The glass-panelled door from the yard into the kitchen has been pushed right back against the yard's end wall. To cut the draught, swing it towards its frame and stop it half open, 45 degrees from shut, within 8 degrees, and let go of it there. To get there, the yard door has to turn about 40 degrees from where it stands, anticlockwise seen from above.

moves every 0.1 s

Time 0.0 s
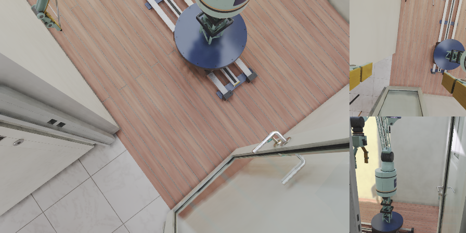C581 R431698364499600500581501559176e515557423

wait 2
R501501499
R502502497500499501500
R502504494500498501500
R503505491499497501500
R504507489499496502500
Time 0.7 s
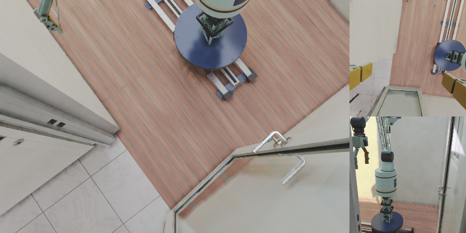C581 R432700361498600499579502561176e516557422

R506508487499496503500
R507509485499495503500
R508511483498494503500
R510512481498494503500
R512513479498493504500
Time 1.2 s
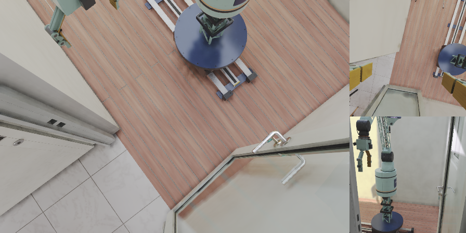C581 R435705354494600498574506567176e517558418

R513514476498492504500
R515515475497491504500
R517515474496491504500
R520516472496491504500
R522516471496490504500
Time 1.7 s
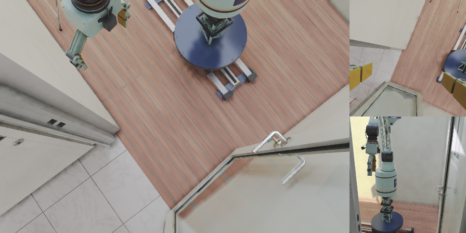C581 R443713339486599493561514578176e520558412

R524516470496489505500
R527516470495488505500
R530516469495488504500
R532515469495487504500
R534515469494487504500
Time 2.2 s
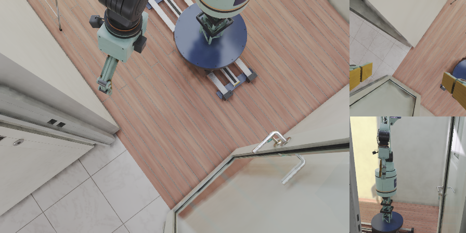C581 R457722323480597484541523588176e525559405

R537515469494486504500
R540515470494486503500
R543514471494486502500
R545512473493486502500
R546512475493486502500
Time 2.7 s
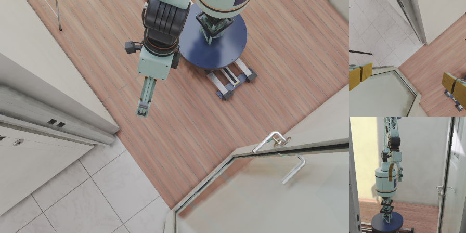C581 R476728308478593472519532593176e533560398

R548512476493486502500
R551511478493486502500
R553511480493486501500
R555511482494486501500
R557511484494486501500
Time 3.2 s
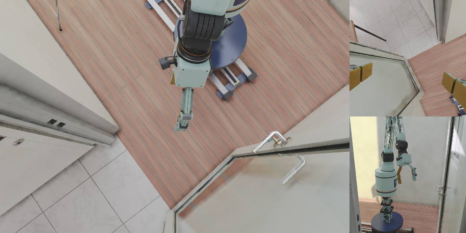C581 R501733295483588456491543590176e540561394

R560512487493487501500
R558510490493487501500
R556508492494487500500
R553505494494488499500
R550504495494488498500
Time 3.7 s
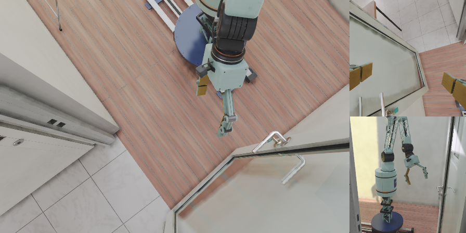C581 R530737289491583445470551581176e549562388

R547504497495488498500
R544503499495489498500
R542502501495490498500
R538501502496490498500
R535501502496491498500
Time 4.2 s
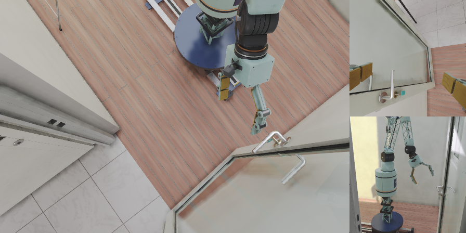C581 R552738288501578437457557570176e557563386

R531501503496492498500
R528501504497493498500
R524500503497493498500
R520500503498494498500
R516500503498495498500
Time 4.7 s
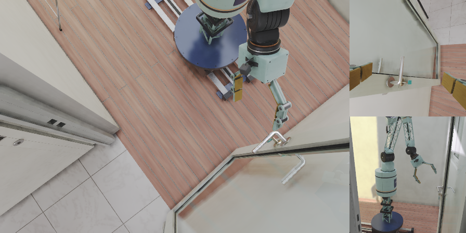C581 R566738290509574434450561562176e561564384

R512499502
R509499501499497499500
R505500501
hold
hold
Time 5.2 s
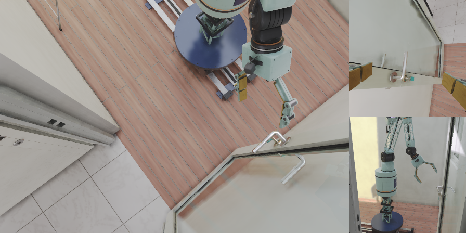C581 R570738290512573433448562559176e562564384

hold
R501501498500500500472
R501503497500500499460
R502506494500500499460
R501508492499500499460
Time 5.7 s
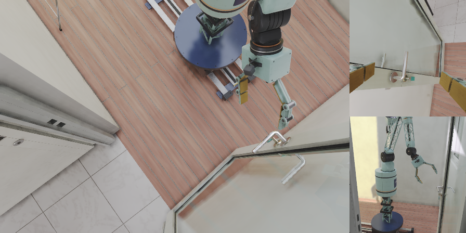C581 R570739289513573433449563559160e561565382

R503510489499500499460
R503512487498500499460
R503514485498500499460
R503516485498500498460
R504516483498500498460
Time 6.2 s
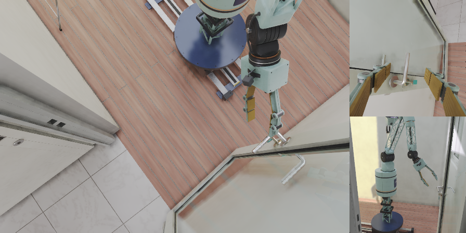C581 R572745283514572432450565557095e561571370

R504516483498500498465
R504516483498500498500
R503517484498500498500
R504517483498500498500
R504516484498500499500
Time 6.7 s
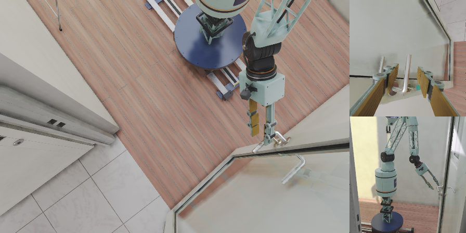C581 R573754274517569430452568556053e561581357

R504514486497500499500
R504513487
R503511488498500498500
R502509491
R501506494
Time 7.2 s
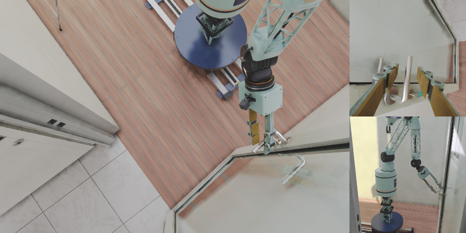C581 R575761266519566427454571553053e561588348

R501504496
hold
hold
R500500500
hold
R500500500499500500460
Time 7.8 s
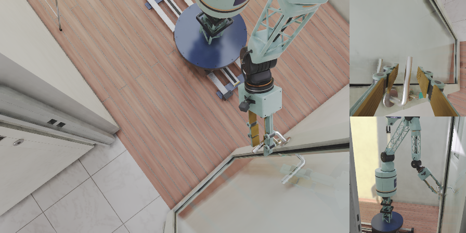C581 R575762265519566427454571553053e561590347

R500500500499500500460
R500500500500500500460
R500500500500500500460
R500500500500500500465
R500500500
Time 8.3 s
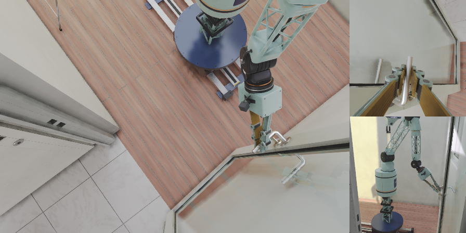C581 R575762265519566427454572553015e561590346

hold
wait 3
R499500500
R498500501
R496500503
R494500505500499499500
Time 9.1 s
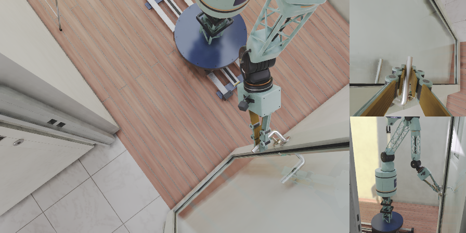C581 R575762266519566427454572552014e560590347

R491500507500498499500
R489500508500498500500
R488500509500497500500
R486500510500497500500
R484501511500497500500
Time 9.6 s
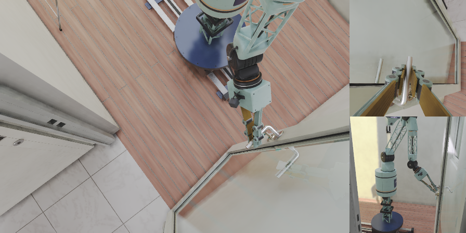C581 R569762270524565428451572549014e552590347

R483501512500497500500
R482501512500497501500
R480501513500497501500
R479501513500496501500
R477501514500496501500
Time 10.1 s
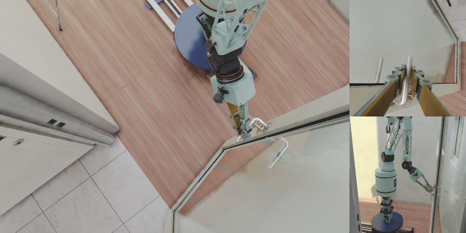C581 R560762276530566431447572545014e539589350

R476501513500496501500
R475501513499496501500
R474501513499496501500
R473501512499496501500
R472501512499496501500
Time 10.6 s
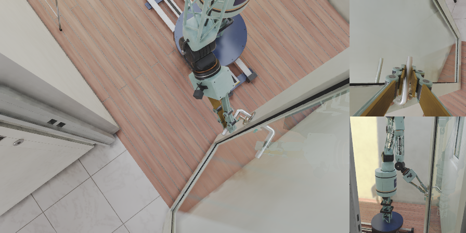C581 R545762283539566436442572539014e522590355

R472501511499497501500
R471501511499497502500
R471501510498497502500
R471501509498497501500
R471501509498496501500
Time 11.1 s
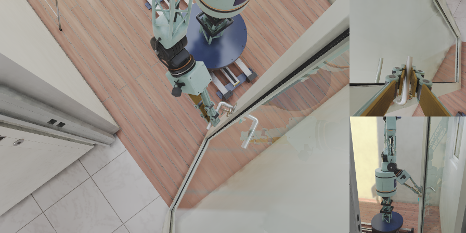C581 R530762289546566441438572532014e507591361

R470501508498496502500
R471501508498497502500
R471501507498497502500
R472501506498497501500
R472501505498497501500
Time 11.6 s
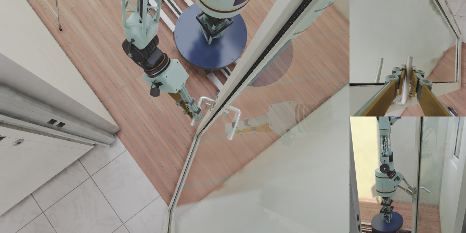C581 R515762293553566447435572525014e494593367

R473501505498497501500
R474501504498497502500
R475501503498498502500
R476501503498498501500
R476501502498498501500
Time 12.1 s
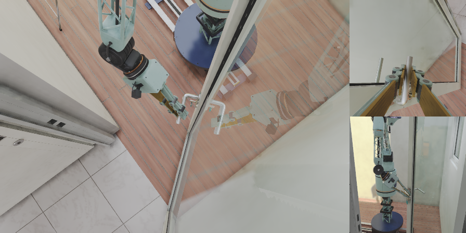C581 R501762295558566452433572518014e485597370

R477501502498498501500
R479502501498498501500
R481502501498499501500
R483502500498499501500
R485502500498499501500
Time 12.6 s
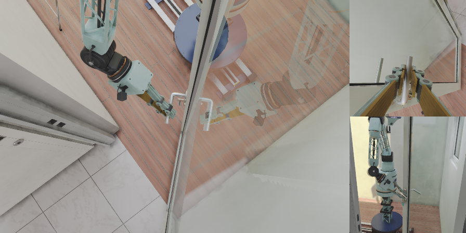C581 R491762295561566456432572513014e478601371

R487501500498499501500
R490501500
R492501500498500501500
R495501501
R496501501
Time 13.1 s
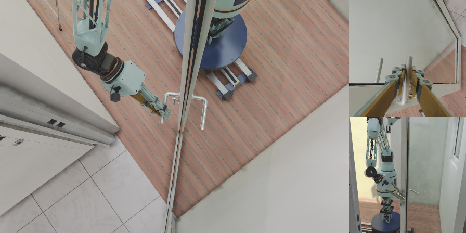C581 R486762295562566457431572511014e476603372

hold
hold
R499501501499501501538
hold
hold
hold
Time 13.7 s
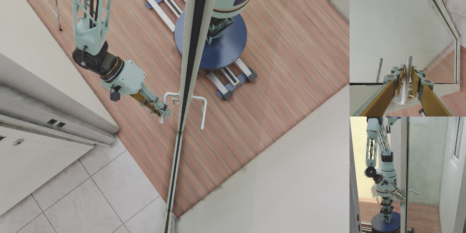C581 R486763296561566456431572511026e475603372

R500500499500500500500
hold
hold
R499498501
R496495503
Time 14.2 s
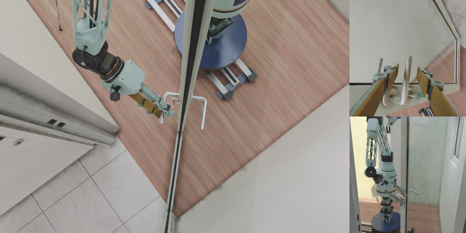C581 R486762296561566456431572511053e475603372

R492491506
R490488508
R488485510
R486482512500500500509
R484478516
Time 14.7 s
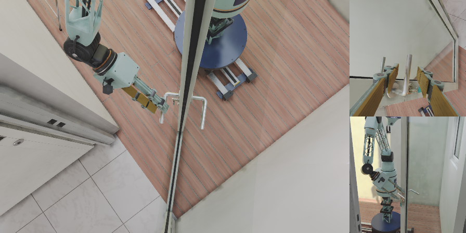C581 R480756300561566456431571511054e475598378

R484476519500500500534
R485474521
R486474522500499499540
R487472523501499499530
R489472524501499499540
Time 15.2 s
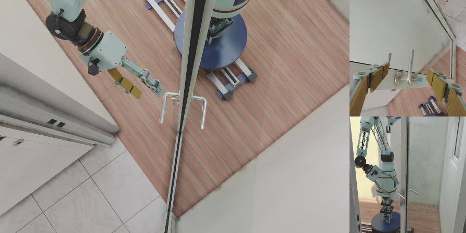C581 R473743310560566455431571511106e476589391

R491472524501499500528
R492474524500499499540
R494476523
R495478521501499499524
R497481519
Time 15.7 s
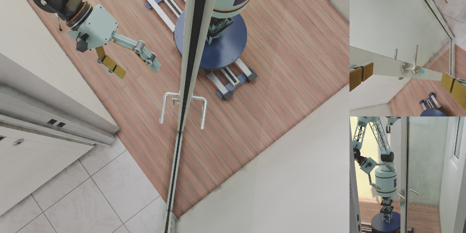C581 R469728324560566455431571511176e480580403

R498484516
R499489512
R500493507
R500497503
hold
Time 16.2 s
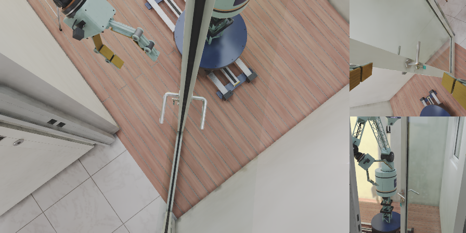C581 R468723330561566456431571512176e483577408

hold
hold
hold
hold
hold
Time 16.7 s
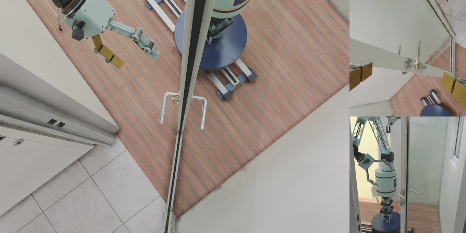C581 R468723330561566456431572511176e482577407

hold
hold
hold
hold
hold
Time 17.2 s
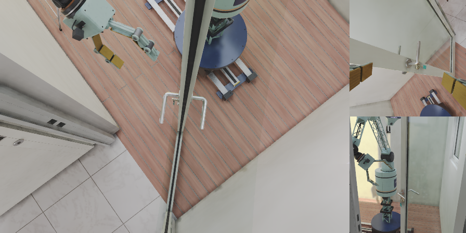C581 R468723330561566456431572511176e482577407

done
